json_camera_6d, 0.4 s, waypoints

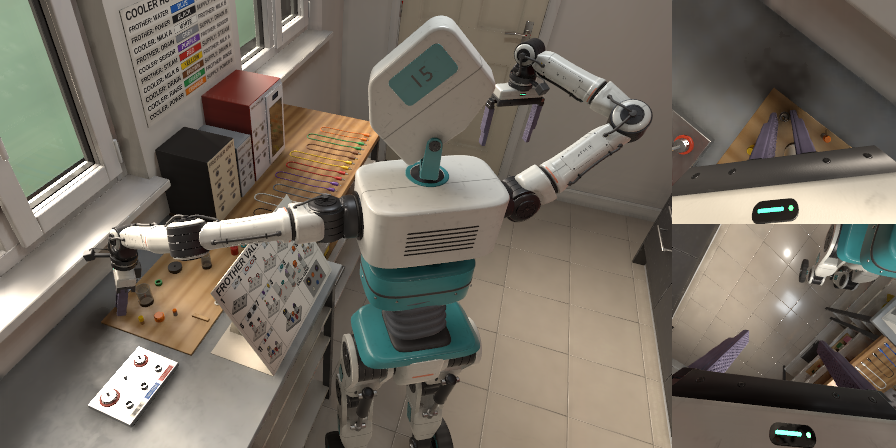R 497 -251 1453, -3 76 65, -98 10 -16, 128. L -622 241 1427, -27 80 53, -43 -59 68, 24. Base. Camera 1156, 3 -76 -65
{"right": {"position": [0.497, -0.251, 1.453], "rotation": [0.192, 0.642, -0.742, -0.981, 0.104, -0.164], "gripper": 0.128}, "left": {"position": [-0.622, 0.241, 1.427], "rotation": [-0.861, 0.039, -0.507, -0.428, -0.594, 0.681], "gripper": 0.024}, "base": [0.000, 0.000, 0.000]}

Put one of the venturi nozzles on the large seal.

{"right": {"position": [0.497, -0.251, 1.453], "rotation": [0.192, 0.642, -0.742, -0.981, 0.104, -0.164], "gripper": 0.128}, "left": {"position": [-0.622, 0.241, 1.427], "rotation": [-0.861, 0.039, -0.507, -0.428, -0.594, 0.681], "gripper": 0.002}, "base": [0.000, 0.000, 0.000]}
